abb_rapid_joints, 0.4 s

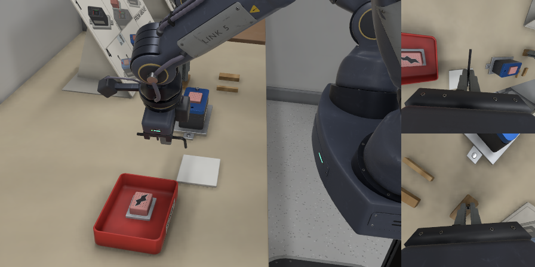R joints 21 45 22 90 -46 55 -110, 520 -259 29, 0 0 -100, 71 70 0, 10. L joints 2 36 2 97 5 47 -4, 490 130 89, 0 -42 -91, -1 -91 42, 4. Torso joints 537. Base. Camera 376 770 521, 6 -84 -54, -99 -12 6
T_ROB_R: MoveAbsJ [20.8,45.2,22.2,89.8,-45.5,55.0,-110.0], vmax, fine, tool0;
T_ROB_R: g_MoveTo 9.5;
T_ROB_L: MoveAbsJ [1.6,36.2,1.7,96.9,5.3,46.8,-4.2], vmax, fine, tool0;
T_ROB_L: g_MoveTo 3.8;
Set_torso [537.0];
Set_base [0.0,0.0,0.0];

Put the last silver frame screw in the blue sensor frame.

T_ROB_R: MoveAbsJ [20.8,45.0,22.4,89.6,-45.3,55.4,-110.2], vmax, fine, tool0;
T_ROB_R: g_MoveTo 6.5;
T_ROB_L: g_MoveTo 0.0;
Set_base [0.1,-0.1,0.0];
